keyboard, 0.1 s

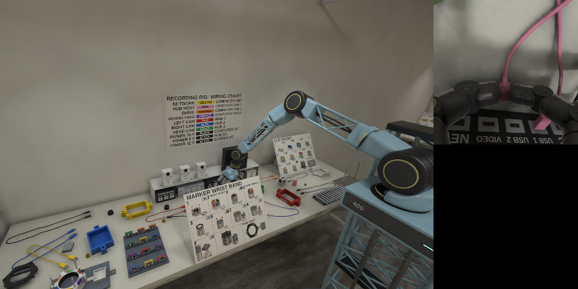R 104 823 1189, -23 97 3, -73 -15 -67, 5, tips 0 -16 159, 30 96 175, 0 12 160, -30 97 175. Base. Camera 1636, 2 39 92, 100 -5 0

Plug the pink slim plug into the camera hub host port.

> z19 thumb 0 -4 0 index 0 6 -4 middle 0 5 1 ring 0 4 -2
